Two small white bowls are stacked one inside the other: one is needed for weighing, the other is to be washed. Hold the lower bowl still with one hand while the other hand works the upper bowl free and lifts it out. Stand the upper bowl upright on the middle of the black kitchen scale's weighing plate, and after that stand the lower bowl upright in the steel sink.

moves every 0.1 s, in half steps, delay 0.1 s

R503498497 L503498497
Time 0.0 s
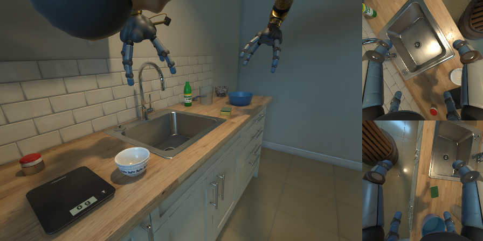C520 R601510485462592487471502596196t500390679i609500679m500609679r391500679e598437394 L467509422509594533590507456195t500610679i610500679m500390679r390500679e476481304

hold
L503500500500498500500
L506502502498494499500e496494505
L506506505497492500500e494484508
L505512507497488500500e495484503
L505516507496484499500e493480505
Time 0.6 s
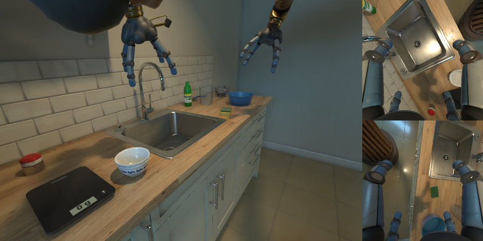C520 R601510485463592487471502596196t500390679i609500679m500609679r391500679e598437394 L467510423508594532592506461195t500610679i610500679m500390679r390500679e475479304

L505518507494482498500e491474508
L505522507493480499500e491470505
L505528507493476499500e491466505
L505532504493472499500e491462505
L503534500493470499500e491458508
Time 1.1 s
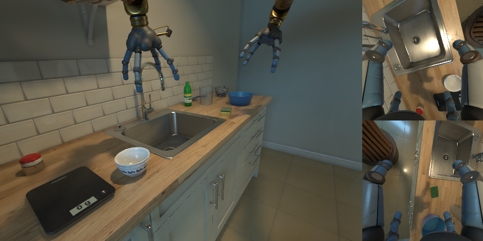C520 R601510485463592487471502596196t500390679i609500679m500609679r391500679e598437394 L468518425503596527598502481195t500610679i610500679m500390679r390500679e473471305

L501538498493468499500e491456508
L499540494493466499500e491452511
L496544486494464501500e494452508
L492544481493462502500e494448511
L491544477493460502500e494444513
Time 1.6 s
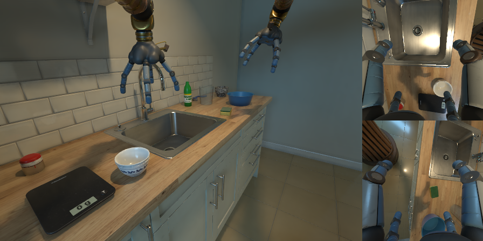C520 R601510485463592487471502596196t500390679i609500679m500609679r391500679e598437394 L467529425496598520599502510195t500610679i610500679m500390679r390500679e471458306

L487544471495460503500e496444507
L482542465496460505500e498446512
L480540458497458503500e501444508
L477538452497458503500e502444510
L475534448496458505500e503448513
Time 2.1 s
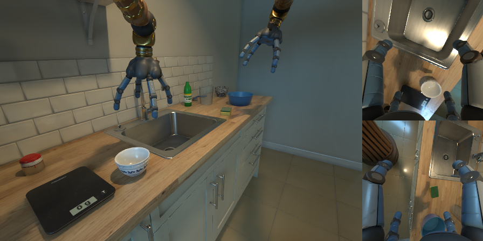C520 R601511485463592487471502596196t500390679i609500679m500609679r391500679e598436394 L461543415486598511585506552195t500610679i610500679m500390679r390500679e470441308

L472528446498458506500e504448511
L471526445501460506500e505450512
L472520443501462506500e507450514
L472514443499464507500e507456514
L472512443499466507500e507460511
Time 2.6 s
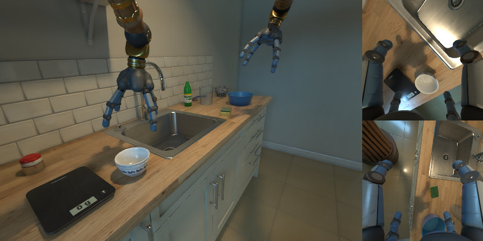C520 R601510485463592487471502596196t500390679i609500679m500609679r391500679e598437394 L452551400479598503558510581195t500610679i610500679m500390679r390500679e472426310

L473508444502468507500e508462509
L475504448502472507500e508466509
L478502451501476506500e507472511
L482500456502478504500e506474508
L485498464502480504500e505480509
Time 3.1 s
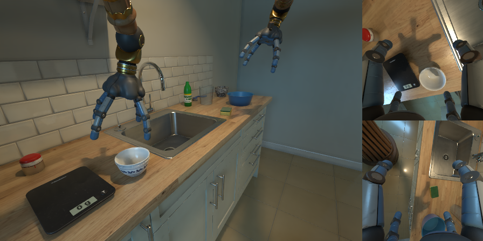C520 R601510485463592487471502596196t500390679i609500679m500609679r391500679e598437394 L444554386473596498532511594195t500610679i610500679m500390679r390500679e475415312

L489498470500484503500e502488510
L492496478500490503500e501492508
L497496485500494503500e501494506
L499498492
L501498496
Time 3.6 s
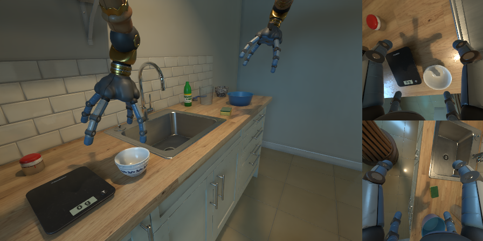C520 R601510485463592487471502596196t500390679i609500679m500609679r391500679e598437394 L441554380471596496521511597195t500610679i610500679m500390679r390500679e476410312

hold
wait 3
L505496497
L505494497
hold
hold
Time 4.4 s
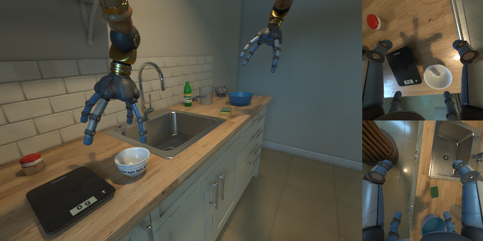C520 R601510485463592487471502596196t500390679i609500679m500609679r391500679e598437394 L441553380471596495521511597195t500610679i610500679m500390679r390500679e477409312

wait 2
R504500498
R504500501503496500500
R506502502506494499500e499516502
R507502504508492499500
R509504505510490498500e495528496
R509504505513486497500e494534492
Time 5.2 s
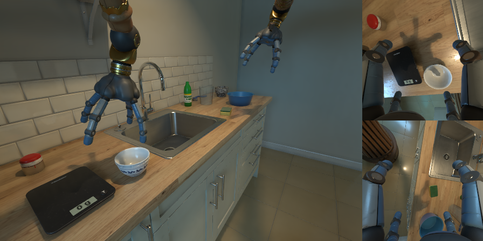C520 R601511486463592488468499595196t500390679i609500679m500609679r391500679e598439393 L441553380471596495521511597195t500610679i610500679m500390679r390500679e477409312

R509506508515482497500e495536496
R509506508517480496500e495540493
R509506508517478496500e493544489
R508506509519476495500e496550489 Le499508502
R505502509521472494500e496552486
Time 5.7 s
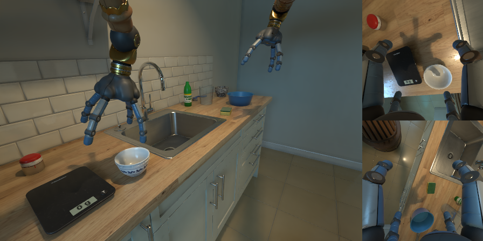C520 R603513489469595496451487586196t500390679i609500679m500609679r391500679e596449391 L441553380471596495521511597195t500610679i610500679m500390679r390500679e477409312

R504502508522468492500e497556485
R501504508525466492500e498560483
R496502507526464490500e499564479
R493500505526460488500e502566478
R490500502526456488500e507570482
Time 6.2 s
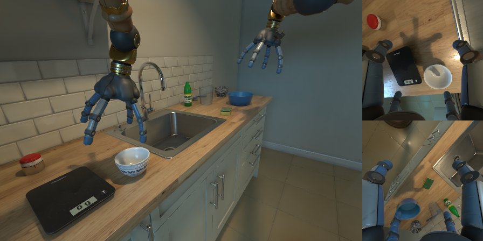C520 R603514492476597509425476562196t500390679i609500679m500609679r391500679e595465386 L441553380471596495521511597195t500610679i610500679m500390679r390500679e477409312

R484498500524454486500e508568478
R480498496526452485500e509566476
R474498491526450485500e513570475
R469500487524450483500e516570474
R466502482524448483500e519568474
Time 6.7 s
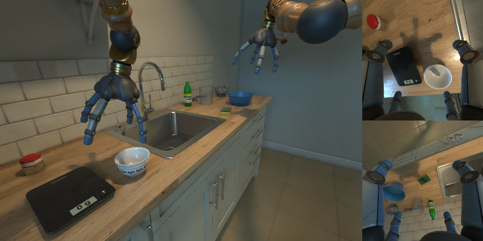C520 R598514493483596523403479515196t500390679i609500679m500609679r391500679e598484380 L441553380471596495521511597195t500610679i610500679m500390679r390500679e477409312

R463504479522446482500e522568474
R459504474522446482500e523564475
R456508469521446481500e524562474
R455510463519446480500e526560475
R453512459518446481500e529558477
